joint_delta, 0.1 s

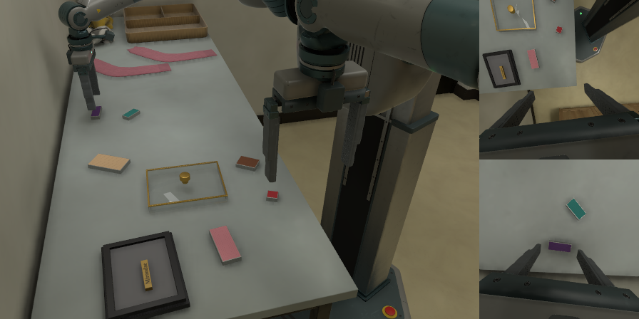R joints 45 86 -58 91 -93 78 -147, 454 -675 856, 0 0 -100, 48 88 0, 94. L joints 109 46 -91 140 -72 88 -16, 386 184 1061, 0 1 -100, -94 34 0, 128. Torso joints 703. Base. Camera 820 553 1465, -50 -64 -58, -79 61 0

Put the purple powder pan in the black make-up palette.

R492495495496497488500499 B500500500
